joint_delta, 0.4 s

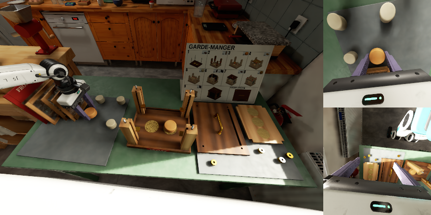R joints 36 107 -4 123 121 -109 32, 260 -404 339, 0 0 -100, 0 100 0, 128. L joints 91 65 -112 91 -90 69 -65, 459 409 34, 0 0 -100, -100 1 0, 57. Torso joints 401. Base. Head 6 53. Camera 144 8 542, 60 6 -80, 10 -99 0

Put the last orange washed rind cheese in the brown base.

R507498490503497501500500 L563518521548515577525498 T502 B500500500 E500500
